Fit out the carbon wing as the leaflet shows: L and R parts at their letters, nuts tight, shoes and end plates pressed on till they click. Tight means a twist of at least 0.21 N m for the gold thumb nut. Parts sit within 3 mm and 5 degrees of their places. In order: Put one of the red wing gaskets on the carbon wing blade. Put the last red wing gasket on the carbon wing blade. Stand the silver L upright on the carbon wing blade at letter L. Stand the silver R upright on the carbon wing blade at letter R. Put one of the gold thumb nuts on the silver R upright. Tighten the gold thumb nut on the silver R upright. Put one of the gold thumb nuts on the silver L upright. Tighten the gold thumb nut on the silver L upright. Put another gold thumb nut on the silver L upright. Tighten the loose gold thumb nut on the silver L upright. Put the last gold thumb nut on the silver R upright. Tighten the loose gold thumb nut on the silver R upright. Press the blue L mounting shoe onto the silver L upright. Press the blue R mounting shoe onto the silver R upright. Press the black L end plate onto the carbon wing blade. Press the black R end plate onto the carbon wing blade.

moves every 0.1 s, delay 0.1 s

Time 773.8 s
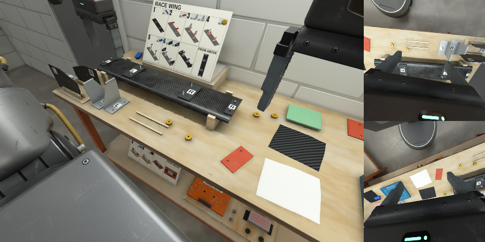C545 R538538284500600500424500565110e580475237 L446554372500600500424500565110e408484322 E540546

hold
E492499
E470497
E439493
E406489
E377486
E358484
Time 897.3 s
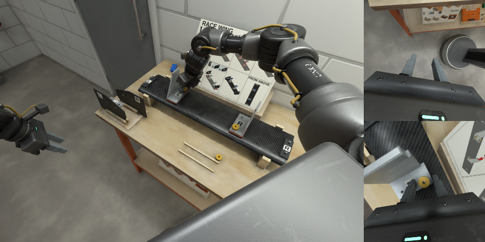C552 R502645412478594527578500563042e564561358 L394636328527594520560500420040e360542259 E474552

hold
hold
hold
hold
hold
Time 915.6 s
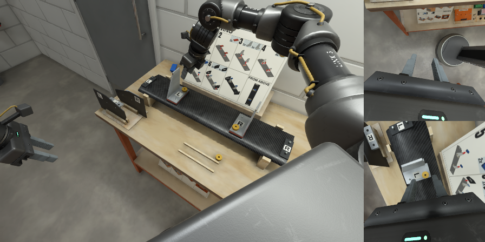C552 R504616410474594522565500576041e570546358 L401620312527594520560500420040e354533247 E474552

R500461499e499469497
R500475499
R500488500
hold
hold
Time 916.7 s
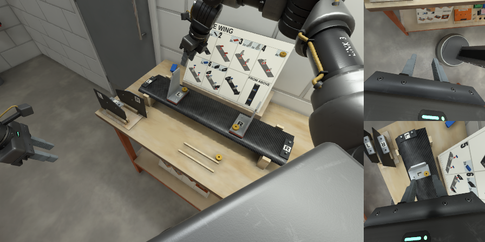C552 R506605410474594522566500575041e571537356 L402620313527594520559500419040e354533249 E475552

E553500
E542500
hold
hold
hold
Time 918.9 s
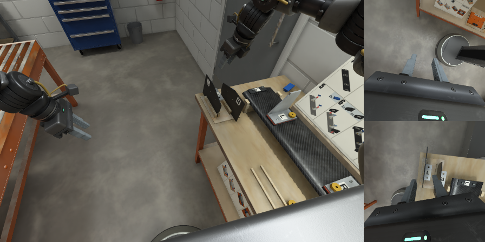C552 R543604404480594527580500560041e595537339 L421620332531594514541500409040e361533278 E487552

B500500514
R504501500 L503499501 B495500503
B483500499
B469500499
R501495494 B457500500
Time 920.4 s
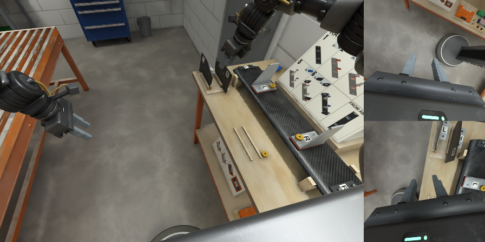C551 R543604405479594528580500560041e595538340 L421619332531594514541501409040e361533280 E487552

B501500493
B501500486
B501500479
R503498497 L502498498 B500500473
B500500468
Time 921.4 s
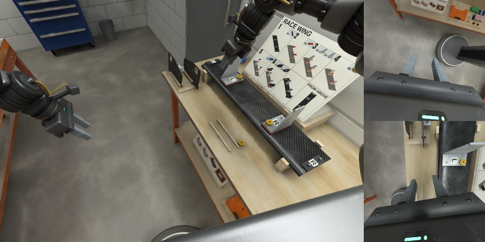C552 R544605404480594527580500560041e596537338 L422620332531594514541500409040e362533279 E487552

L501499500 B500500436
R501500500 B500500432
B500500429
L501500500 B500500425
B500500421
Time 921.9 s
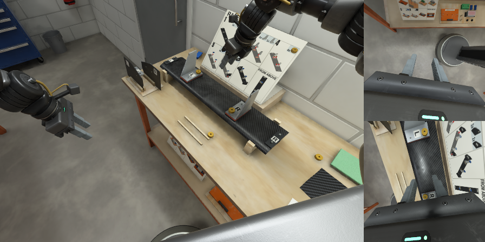C552 R544605404480594527580500560041e596537338 L422620332531594514541500409040e362533279 E487552

R501500499 B500500418
B500500417
B500500415
B500500413
R500499499 B500500411
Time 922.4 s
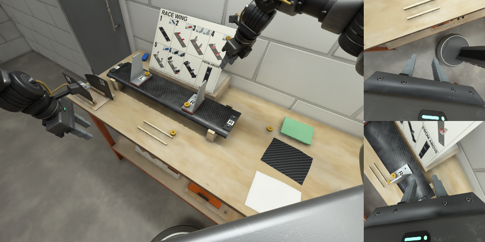C552 R544605404480594527580500560041e596538338 L422620332531594514541500409040e362533279 E487552

B500500413
B500500413
B500500413
B500500414
B500500415
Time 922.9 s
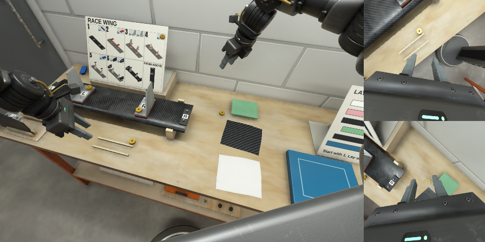C552 R544605404480594527580500560041e596537338 L422620332531594514541500409040e362533279 E487552

B500500417
B500500418
B500500423
B500500426
B500500430
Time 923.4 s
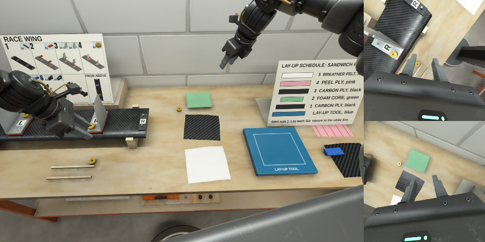C552 R544605404479594527580500560041e596537338 L422620332531594514541500409040e361533279 E487552

B500500433
B500500437
B500500443
R499500500 B500500448
L499500499 B500500452
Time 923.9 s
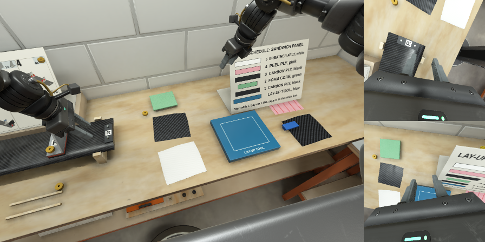C552 R544605404479594527580500560041e596538338 L422620332531594514541500409040e361533279 E487552

B500500458
L499500499 B500500464
R499499500 B500500470
B500500476
B500500482
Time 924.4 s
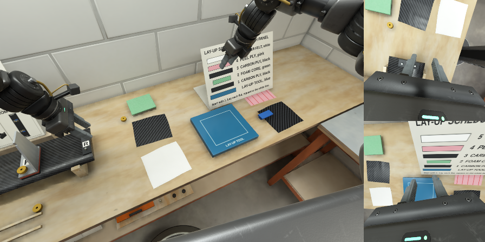C552 R544605404479594527580500560041e596537338 L422620332531594514541500409040e361533279 E487552

R498500500 L498500499 B500500488
hold
hold
hold
hold
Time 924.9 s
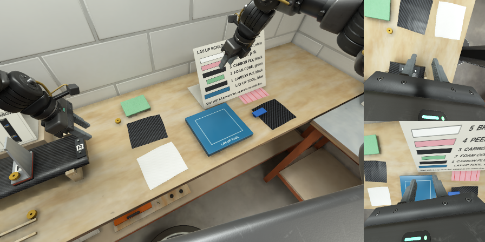C552 R544605404480594527580500560041e596538338 L421620332531594514541500409040e361533279 E487552

hold
hold
R511509498498509500505e506499497 L500507510500494500504
R522518496496519501500e509502497 L499516521500487500500
R535529494493530502500 L499525534500480500500
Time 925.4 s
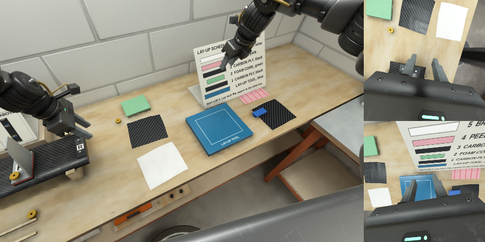C552 R548608404482595527586502550046e598538338 L421623336530594516548500412044e363535281 E487552

R542535494491537502503 L500530542500476500505
R547539493491540502500 L500533545500474500500
R547539492491540502503e511513496 L499534546501473500503
R546538491491540502500 L497534545501473501500
R545537491491540501504 L497533545501473501503
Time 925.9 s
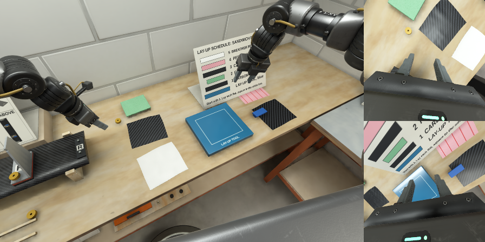C552 R569626400494598520599508486052e603545336 L420638357520594527580500440052e372547293 E487552

R545538490491540501500 L498533545501473500500
R546539490490540502503 L499532544501474500500
R545538491491540502500 L499526535501479500500
R542535491491538501500 L499518525501484501500
R533528492493531501500 L498509513
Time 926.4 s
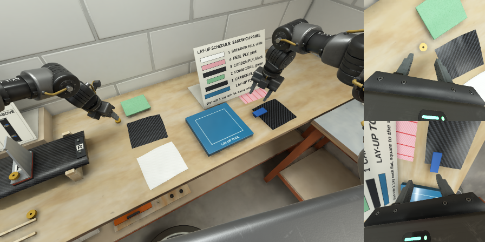C552 R591645395500600505566503425059e603557335 L420652375509594533597500475055e387559303 E487552

R523520493495523501500 L499503504501497500504
R513511496498512500500
R505504499499504499504
L500499500500500500497
R499499500500500500500
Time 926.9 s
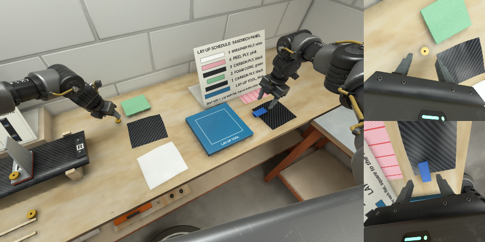C552 R598651394500600500549500413062e600562337 L420653377508594534597500478059e389560304 E487552

hold
hold
hold
R500500500
R500502500500500500491 L500502501500500500492
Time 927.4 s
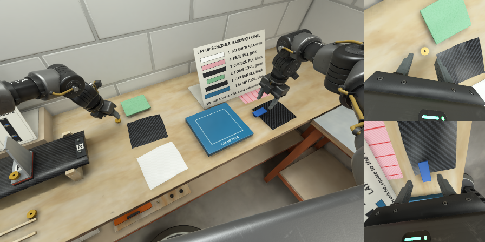C552 R598650394500600500549500413063e601562337 L420653377508594533597500478056e389560304 E487552

R500513499 L502512504
R499526498500500500485 L503523507500500500494
R499535497 L504530509
R499535499 L503531510
R500529499 L502526508
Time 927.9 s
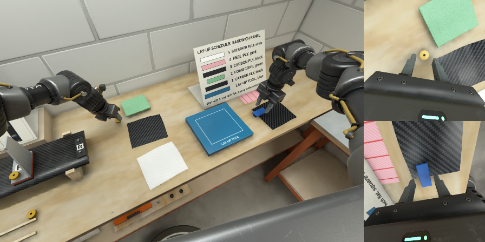C552 R598662393500600500549500413048e597569337 L421663380508594533597500478042e396568306 E487552

R499521499 L501518506
R500510499 L501508503
hold
R500500500
R500500500500500500460 L500500499500500501460
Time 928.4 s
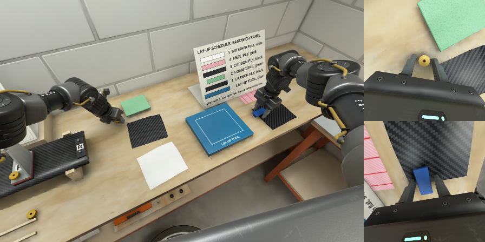C552 R598668393500600500549500413048e594573337 L421668382508594533597500478042e399572307 E487552

R500500500500500500460 L499500500500500501460
R500499500500500500460 L500500500500500500460
R500499500500500500460 L500499500500500500460
hold
hold
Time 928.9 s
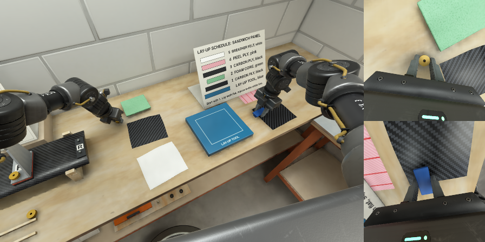C552 R598668393500600500549500413031e594573337 L421668382507594533597501478027e400572307 E487552

R500498500 L500498500
R500488500 L500489500
R500477500 L500479500
R500471499 L500474499
R500473499 L500477499
R500483499 L500486499
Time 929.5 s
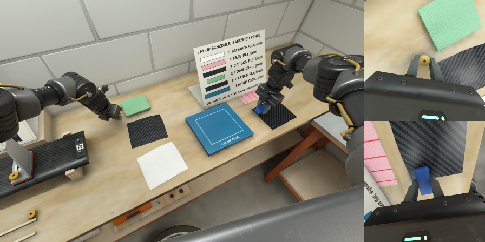C552 R598659393500600500549500413031e600567336 L421660382507594533597501478027e396566307 E487552

hold
hold
hold
hold
hold
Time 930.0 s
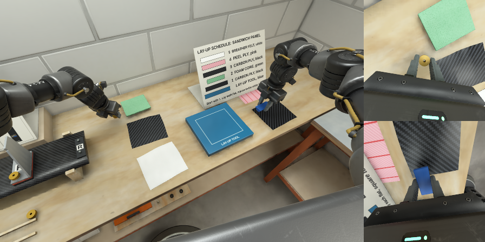C552 R598657393500600500549500413031e600566336 L421658382507594533597501478027e396565307 E487552

hold
hold
R501500500
hold
hold
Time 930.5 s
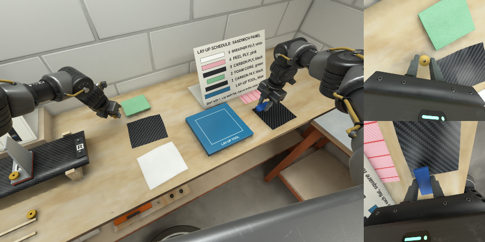C552 R598657393500600500549500413031e600566336 L421658382507594533597501478027e396565307 E487552

R500499499
hold
R498500493 L500497494e495494499
R495500482 L499492484
R493499467 L499485471
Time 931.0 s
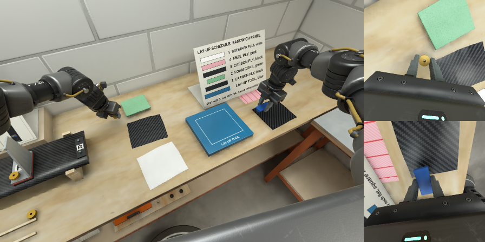C552 R597657390500600500549500413031e605565334 L421658379507594533597501478027e393563305 E487552

R490498455 L499480460
R489498454 L499477453500500499500
R491499462500500500500e526497482 L498477450
R494500476 L499478450
R497501489 L499478452
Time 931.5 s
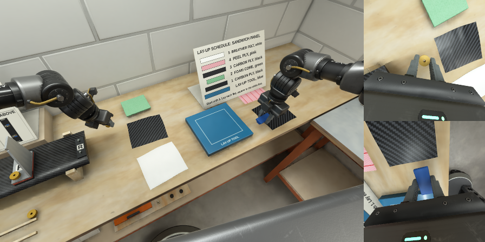C552 R593657372501600501549500413031e621564324 L421647357507594534598500478027e375555296 E487552

L499478452e476481480
L499478452
L499480457
R500499500 L498485466
L498491479
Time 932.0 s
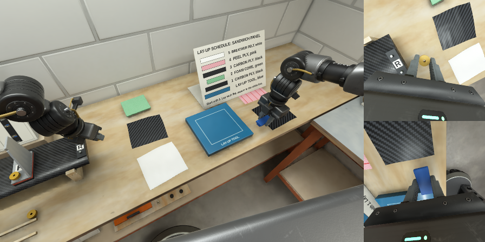C552 R593657371500600500549500413031e621565324 L420637336508594534598500478027e365547286 E487552

L500496491
L500499498
hold
hold
E502500
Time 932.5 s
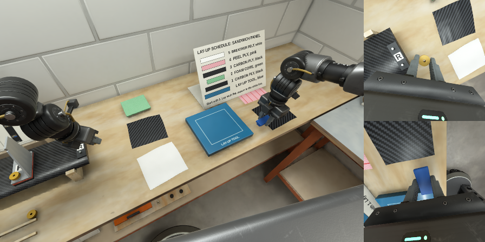C552 R592657371500600500549500413031e621564323 L420636333508594533598500478027e364547285 E487552

E517500
E546500
E581500
E611500
E629500
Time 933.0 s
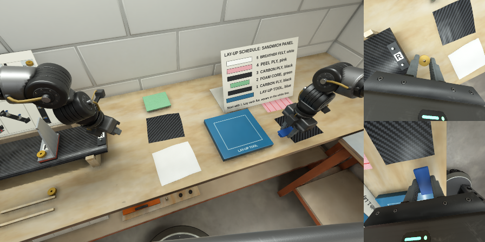C552 R627657341500600500523500403031e641564287 L451636351516594530588500452027e384547319 E502552

E630500
E617500
E588500
hold
hold
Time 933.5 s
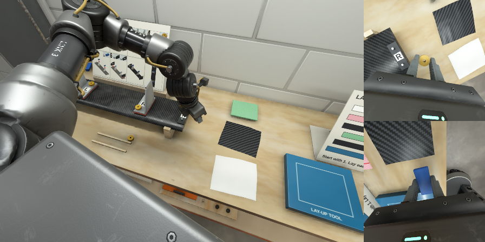C552 R666657255500600500468500405031e649564202 L522636358530594517549500413027e449547367 E535552

hold
hold
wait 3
B500500499
B500500495
B500500487
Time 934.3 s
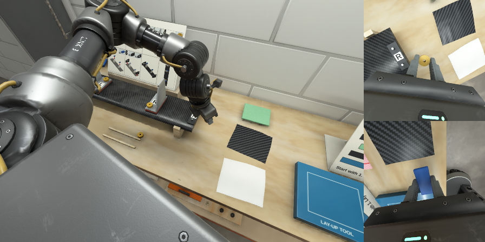C552 R666657251500600500465500406031e648564198 L526636358530594516546500411027e453547369 E536552

B500500478
R501500498 L501500499 B500500471
B500500464
L501499499 B500500456
B500500449
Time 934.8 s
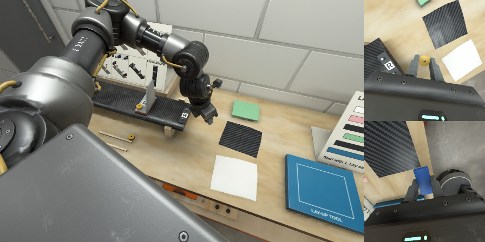C552 R666657250500600500465500406031e648564195 L526636358530594516546500411027e455547369 E536552

R500500499 B500500444
L501500499 B500500438
B500500432
R500500499 B500500427
B500500423
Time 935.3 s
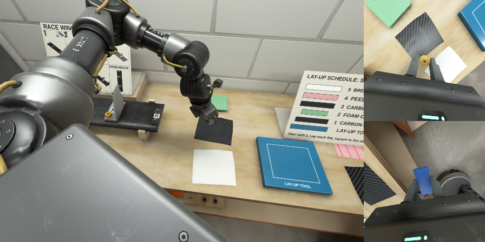C552 R666657250500600500465500406031e648564193 L526636357530594516546500411027e457547370 E536552

R500500499500501500500 B500500420
B500500417
R499499499 B500500416
R499499499 B500500414
B500500415
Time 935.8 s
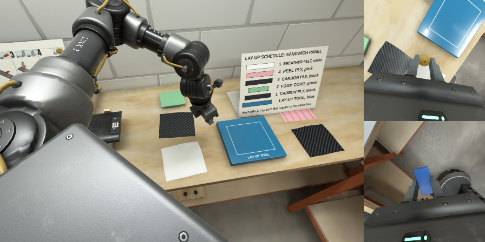C552 R666657250500600500464500407031e647564192 L526636357530594516546500411027e458547370 E536552

L500499500 B500500414
B500500416
B500500419
B500500422
B500500425
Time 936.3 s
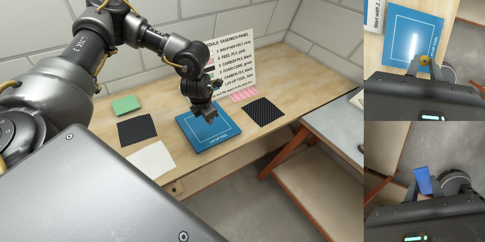C552 R666657250500600500464500407031e647564193 L526636358530594516546500411027e457547370 E536552

L499500500 B500500429
B500500434
B500500439
R500500501 L499500500 B500500445
B500500452
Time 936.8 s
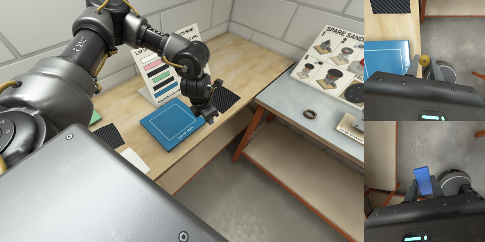C552 R666657250500600500464500407031e648564195 L526636358530594516546500411027e456547370 E536552

R499499501 B500500460
R499499501 B500500467
L498500500 B500500474
B500500483
R499499502500499500500 L498500501 B500500491
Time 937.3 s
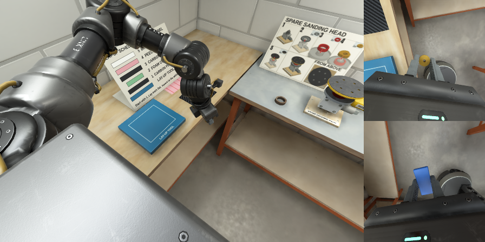C552 R666657250500600500465500407031e648565197 L526636358530594516546500411027e453547369 E536552

R499499502
hold
hold
hold
hold
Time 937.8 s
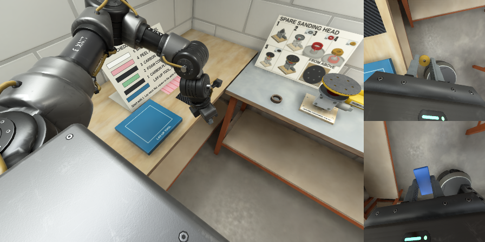C552 R666657251500600500465500406031e648565198 L526636358530594516546500411027e453547369 E536552

B499500500
B494500500
B487500499
B480500499
B474500499
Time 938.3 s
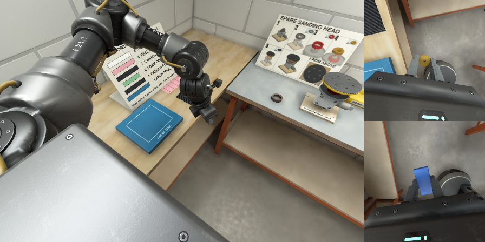C552 R666657250500600500465500406031e647564196 L525636357530594516546500411027e451547367 E536552

B467500499
B461500499
B455500499
B450500499
B445500499
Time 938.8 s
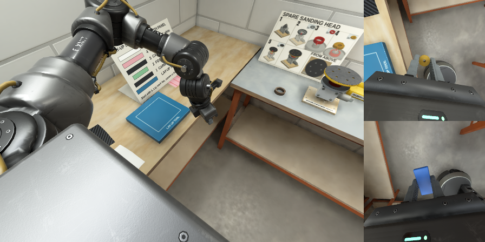C552 R666657251500600500465500406031e646564195 L525636357530594516546500411027e450547366 E536552

B441500498
B436500498
B433500498
B430500498
B428500498
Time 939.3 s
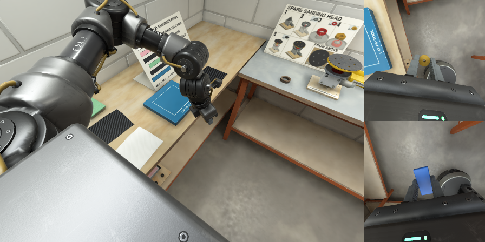C552 R666657251500600500465500406031e646564195 L526636358530594516546500411027e450547366 E536552

B426500498
B426500498
B425500497
B425500497
B427500498
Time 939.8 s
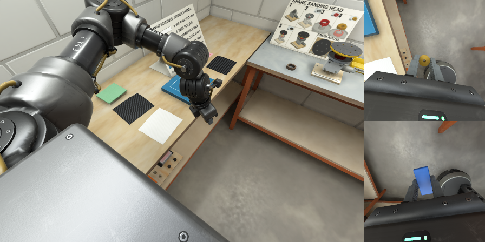C552 R666657251500600500465500406031e646565195 L526636358530594516546500411027e450547365 E536552

B429500498
B430500498
B433500498
B437500498
B441500498
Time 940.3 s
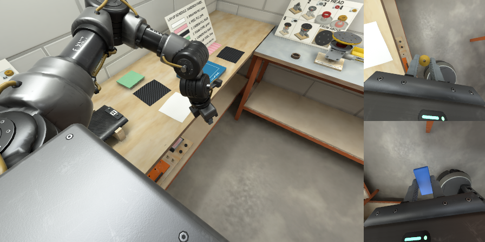C552 R666657251500600500465500406031e646565196 L526636358530594516546500411027e451547366 E536552

B446500499
B451500499
B456500499
B462500499
B468500499
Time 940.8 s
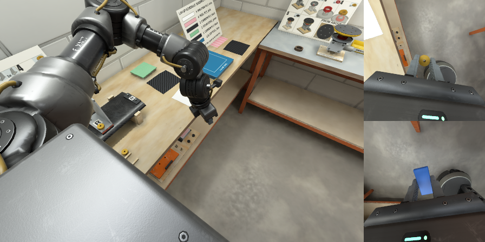C552 R666657251500600500465500406031e647565197 L526636358530594516546500411027e452547368 E536552

B474500499
B481500499
B488500500
hold
B499500506
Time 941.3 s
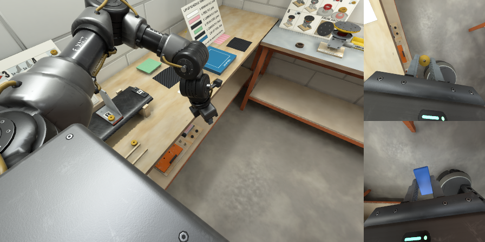C552 R666657251500600500465500406031e649565199 L526636358530594516546500411027e453547369 E536552

B500500515
B500500527
R498499501 B500500538
R498498502 L497500500 B500500548
L497500501 B500500557
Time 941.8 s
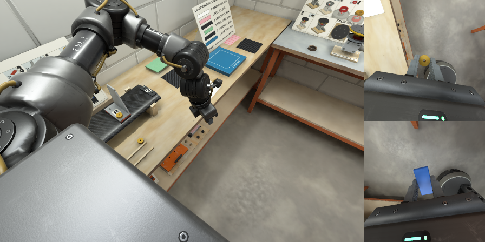C552 R666657251500600500465500406031e648565202 L526636358530594516546500411027e449547368 E536552

B500500566
R500500501 B500500572
B500500576
B500500579
B500500580
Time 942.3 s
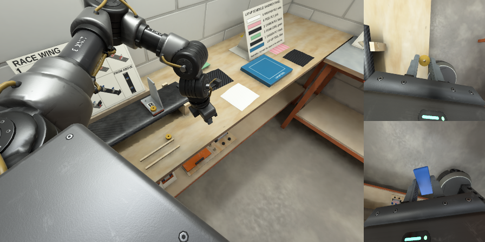C552 R666657251500600500465500406031e649565203 L525636358530594516546500411027e447547367 E536552

R499500500 B501500581
B501500579
B500500575
B500500571
B500500563
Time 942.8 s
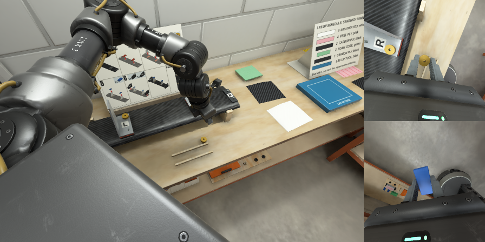C552 R666657251500600500465500406031e649565202 L525636358530594516546500411027e448547367 E536552

R500499499 B500500556
B500500546
R501500498 B500500536
L501500499 B500500524
B500500513
